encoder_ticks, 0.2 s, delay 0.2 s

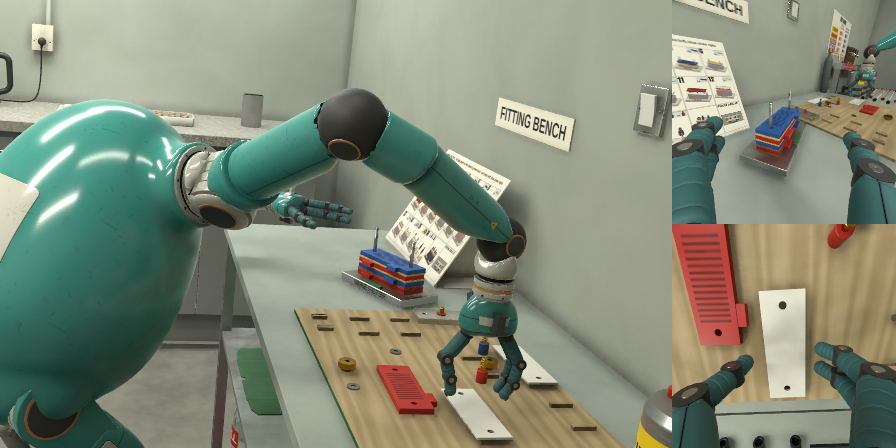R joints 76 133 -89 102 120 -56 15, 272 -630 61, 0 0 -100, 82 -58 -1, 66, tips 0 -42 145, 12 41 146, -12 41 146. L joints 92 59 -77 80 9 39 157, 621 19 129, 18 -98 -9, -98 -18 0, 126, tips 0 75 145, 12 -74 147, -12 -74 147. Torso joints 368. Base. Camera -782 -1230 583, 73 64 -24, 67 -73 11
2918,3560,1035,3214,3408,1411,2221,66,0,-42,145,12,41,146,-12,41,146,3095,2720,1169,2956,2150,2489,3835,126,0,75,145,12,-74,147,-12,-74,147,368,0,0,2048

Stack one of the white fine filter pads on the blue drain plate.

2914,3549,1027,3209,3406,1424,2223,66,0,-43,145,12,41,146,-12,41,146,3095,2720,1169,2956,2150,2489,3835,126,0,75,145,12,-74,147,-12,-74,147,368,0,0,2048
